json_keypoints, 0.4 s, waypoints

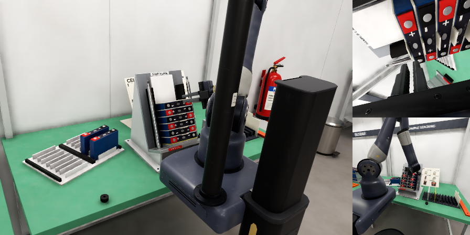R 391 -114 297, 77 52 -36, -43 2 -90, 10. Base. Camera -484 636 704, 71 -58 -40, -60 -80 8
{"arm": {"points": [298.6, -176.3, 340.5, 397.8, -114.0, 310.5, 385.0, -113.5, 283.8]}, "base": [0.0, 0.0, 0.000]}

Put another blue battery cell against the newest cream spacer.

{"arm": {"points": [299.7, -166.9, 356.2, 394.2, -104.0, 314.4, 379.0, -105.2, 288.8]}}
